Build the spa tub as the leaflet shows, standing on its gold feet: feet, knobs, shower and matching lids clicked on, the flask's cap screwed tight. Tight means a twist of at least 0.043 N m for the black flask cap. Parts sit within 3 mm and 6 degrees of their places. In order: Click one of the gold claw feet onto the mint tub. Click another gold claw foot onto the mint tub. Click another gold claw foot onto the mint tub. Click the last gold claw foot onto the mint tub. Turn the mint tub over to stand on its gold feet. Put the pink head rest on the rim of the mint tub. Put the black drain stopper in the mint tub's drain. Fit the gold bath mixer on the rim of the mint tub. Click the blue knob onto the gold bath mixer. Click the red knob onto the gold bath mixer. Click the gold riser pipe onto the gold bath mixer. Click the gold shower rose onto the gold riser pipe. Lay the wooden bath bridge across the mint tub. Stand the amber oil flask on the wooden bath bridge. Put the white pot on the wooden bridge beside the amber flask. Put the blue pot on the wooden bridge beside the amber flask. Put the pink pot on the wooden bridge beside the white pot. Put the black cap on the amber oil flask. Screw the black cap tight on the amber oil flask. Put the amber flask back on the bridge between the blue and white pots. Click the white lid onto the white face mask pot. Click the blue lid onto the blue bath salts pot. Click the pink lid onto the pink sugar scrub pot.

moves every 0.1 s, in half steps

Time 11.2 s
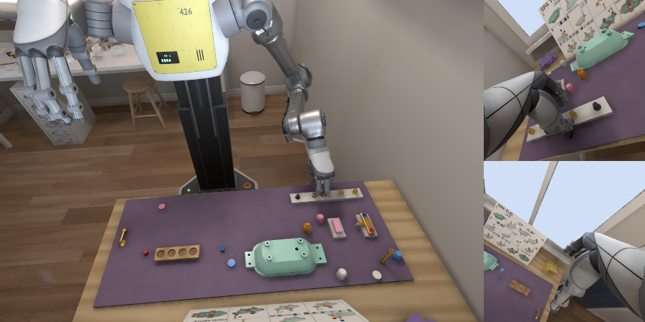C546 R431555345501600498507498400104t509490633i525612635m507613635r489613631e345523376 L556676386501600492476508597036t514476634i526424636m506424635r489457571e553634503

Lt500492499i499505499m500505499r500500499
Lt500499500i500501500m500501500r500499500
Lt500499500i500501500
Li500499500r500500501
L498500500i500499500
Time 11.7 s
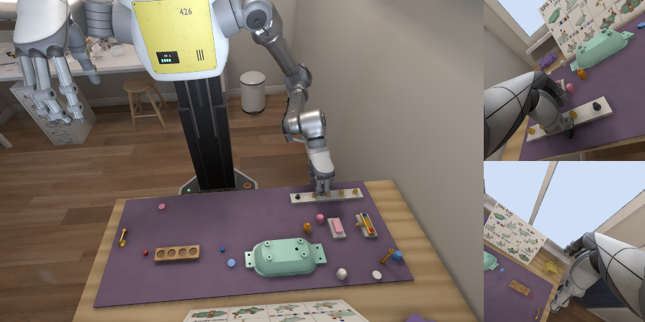C546 R431555345501600498507498400104t509490633i525612635m507613635r489613631e345523376 L556676386501600492476508597031t515474634i525426636m506426635r489456571e553634503

L498512498500502498500
L500524498
L500526498
L500522500
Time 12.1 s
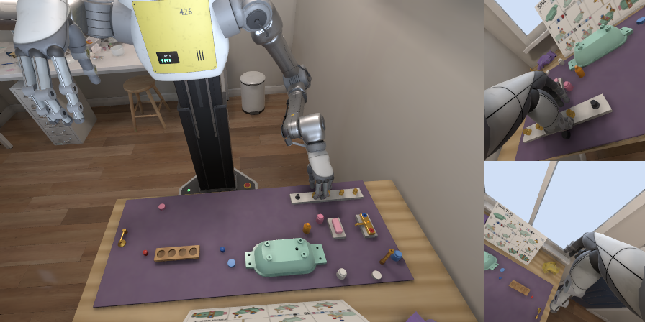C546 R431555345501600498507498400104t509490633i525612635m507613635r489613631e345523376 L556681385502600492477508597032t515474634i525425636m506426635r489457572e552635502

L500516500
L500510502
L500506502
hold
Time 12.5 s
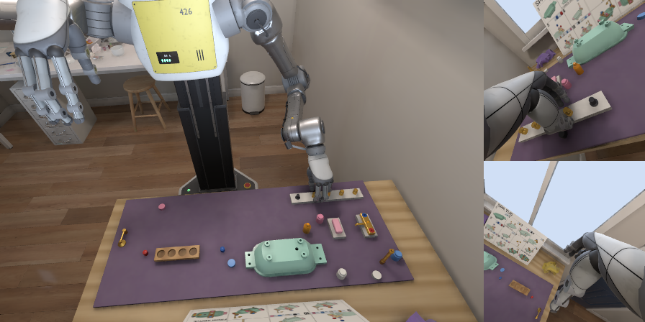C546 R431555345501600498507498400104t509490633i525612635m507613635r489613631e345523376 L556684385502600492477508597032t515474634i525425636m506426635r489457572e550636502

hold
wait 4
Lt500497500i500504500m500503500
Lt501496500i500506500m500505500
hold
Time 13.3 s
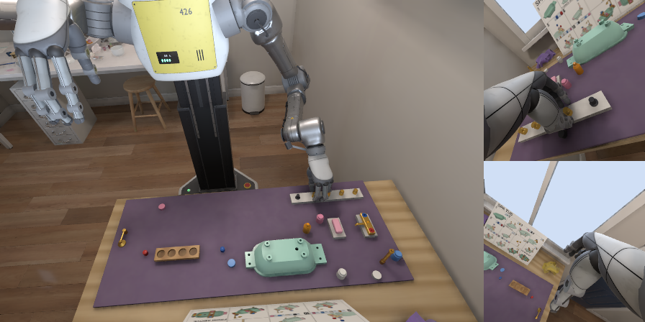C546 R431555345501600498507498400104t509490633i525612635m507613635r489613631e345523376 L556684385502600492477508597027t515472634i525429636m506428635r489457572e550636502

Lt501496500i500506500m500505500
Li500506500m500505500
Lt500497501i500506500m500505500
Lt500497501i500506500m500505500
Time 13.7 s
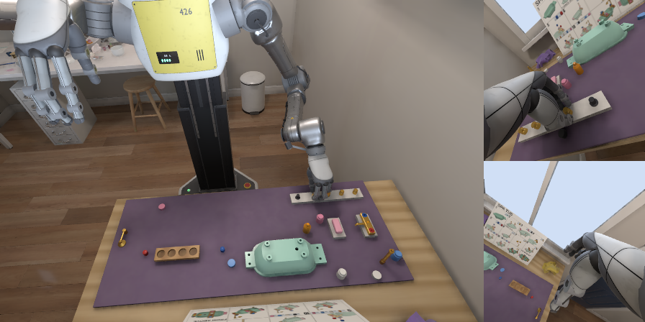C546 R431555345501600498507498400104t509490633i525612635m507613635r489613631e345523376 L556684385502600492477508597015t516467634i525437636m506435635r489457572e550636502

Lt501496500i500506500m500505500
Lt501494500i500506500m500505500
Lt501494500i500506500m500505500
Lt500499500i500502499m500505500
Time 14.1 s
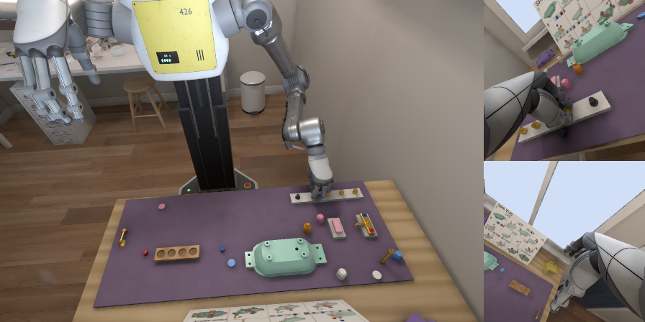C546 R431555345501600498507498400104t509490633i525612635m507613635r489613631e345523376 L556684385502600492477508597007t516464635i526442637m506440636r489457572e550636502

Lt501496499i499504499m500501499
Lt501491497i499505497m500503497r500500498
Lt502485496i499504498m500503498r500500497
Lt502484495i499504498m500504498r500500497
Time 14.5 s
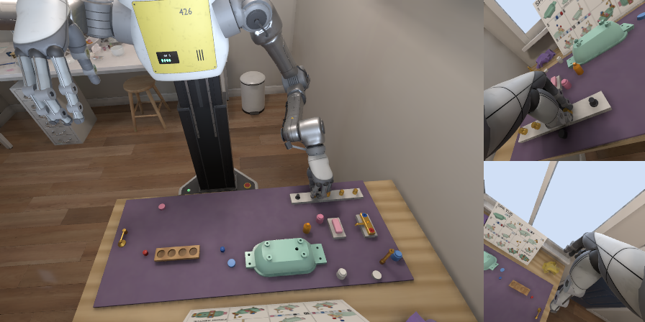C546 R431555345501600498507498400104t509490633i525612635m507613635r489613631e345524376 L556684385502600492477508597005t516464635i526445636m506442635r489457569e550636502

Lt501488496i499502498m500502499r500500497
Lt501488496m500503498r500500497
Lt501490497m500502499r500500497
L500500502t501489497i499502499r500500497
Lt501489497r500499497
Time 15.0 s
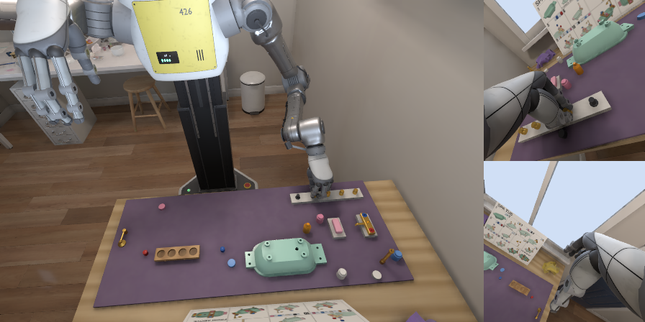C546 R431555345501600498507498400104t509490633i525612635m507613635r489613631e345524376 L556684385502600492477508597005t516464635i525445636m507441635r489456565e550636502

Lt501489497r500499497
Lt501488497m500503499r500499497
Lt501487496i499503498r500499498
Lt501485496i499504498m500504498r500499498
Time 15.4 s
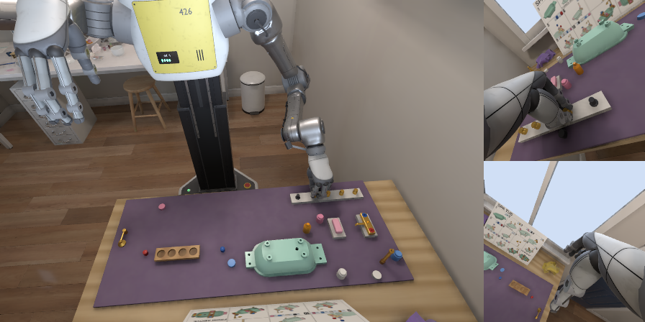C546 R431555345501600498507498400104t509490633i525612635m507613635r489613631e345524376 L556684385502600492477508597005t516464635i525445636m507441635r489455562e550636502

Lt501486496r500499499
Lt501486496i499503498r500499499
Lt501486496i499503498
Lt501486496i499503498
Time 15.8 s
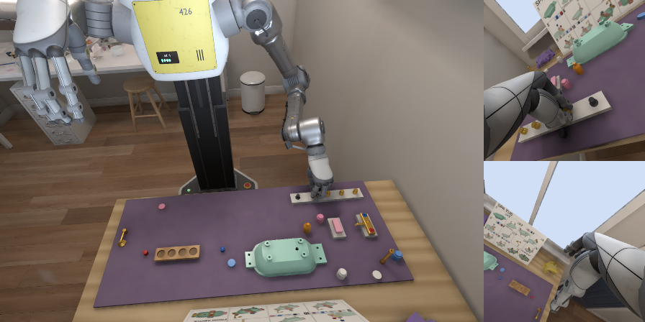C546 R431555345501600498507498400104t509490633i525612635m507613635r489613631e345524376 L556684385502600492477508597004t516464635i525445636m507441635r489454560e550636502

L498496502t501486496
L498488502t501486496
L498478502500498500500t501488496i500502498
L498470500t501490497i500501499m500503499
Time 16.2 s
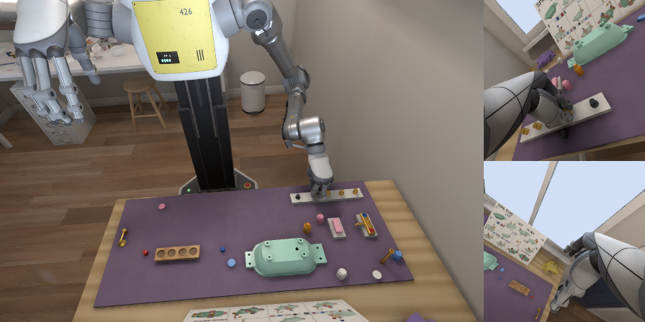C546 R431555345501600498507498400104t509490633i525612635m507613635r489613631e345524376 L556682385502600492476508597004t516463635i525445636m507441635r489454560e551636502

L491458491500496500500t501490497i500501499
L484448479500492500500t501489497
L471446462500490500500t501489497
L458448447500490500500
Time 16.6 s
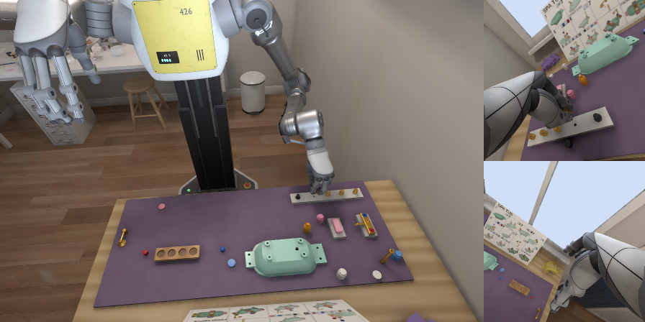C546 R431554345501600498507498400104t509490633i525612635m507613635r489613631e345523376 L553672381502600492472508596004t516464635i526445636m507441635r489454560e551638496

L449452434500490500500t501489497m499504498
L444458427500490498500t501487496i499501499
L440464423500490500500t501486496i499502499m499505498
L438470423500490500500t501486496
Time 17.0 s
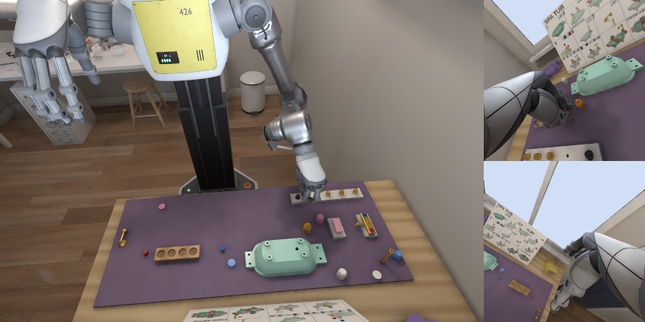C546 R431555345501600498507498400104t509490633i525612635m507613635r489613631e345523376 L541663365502600492464508593004t516463635i525445636m506441635r489454560e544645475

L438474423500490500500t501486496
L438480423500490500500t501486496e458506394
L440484421500490500500t501487496
L440488421500488500500t501487496
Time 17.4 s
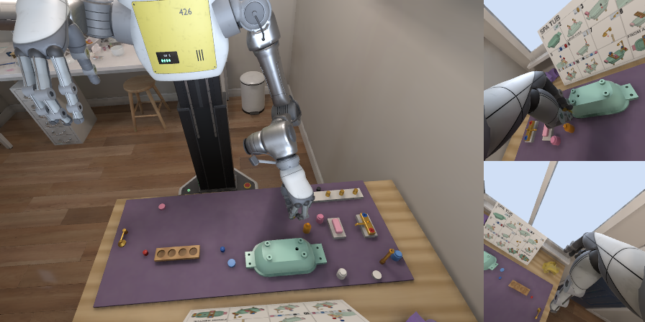C546 R431555345501600498507498400104t509490633i525612635m507613635r489613631e345523376 L528659348503600493457507590004t516463635i525445636m506441635r489454560e535647453

L436494421500488500500t501487496
L436498423498490498500t501487495i499502498m500505497
L441506429498490498500t501486495e462482425
L453514440498490500500t501487496e487476435
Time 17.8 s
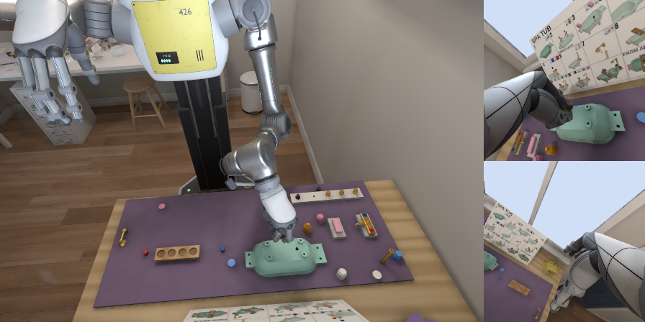C546 R431555345501600498507498400104t509490633i525612635m507613635r489613631e345523376 L515659331504600494449508586004t516463634i525445636m506441635r489454560e523644434

L469524459498492502500t500487496e495482457
L484528479498492500500t500487496
L493526493t500487496
L498518500t500488497i500501499m500504498
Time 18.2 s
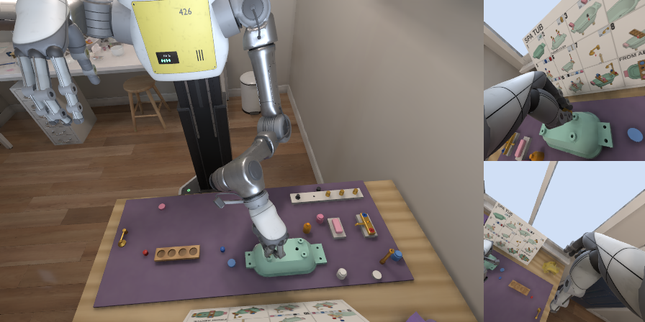C546 R431555345501600498507498400104t509490633i525612635m507613635r489613631e345523376 L510665324505600493445508583004t516463634i525446636m506441635r489454560e521642429

L502510502t500490497i500500499m500503498
L502504502t500490497
L502502502t500490497
Lt500490497m500503499
